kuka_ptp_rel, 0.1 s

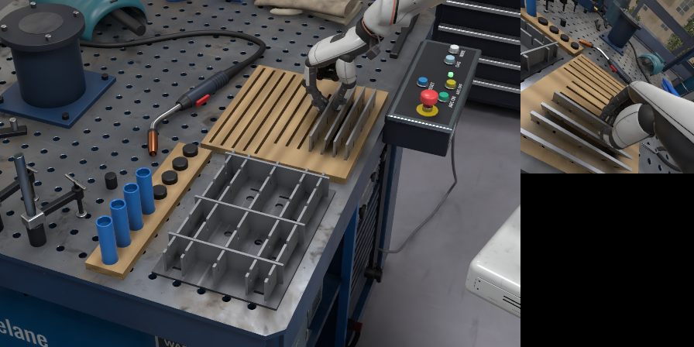R joints 14 23 106 33 31 -72, 673 -71 54, -4 -1 -100, 95 30 -4, 10, tips 22 51 176, 34 82 179, 9 82 178, -14 57 94, -30 56 85. Torso joints 542. Base. Camera -189 1246 1129, 49 -60 -63, -78 -63 0

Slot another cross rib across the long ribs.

GRIP(7.4)
SET_thumb({thumb_x 0.0, thumb_y 1.7, thumb_z -0.4})
SET_index({index_x 0.0, index_y -4.0, index_z -1.0})
SET_middle({middle_x 0.0, middle_y -2.9, middle_z 0.0})
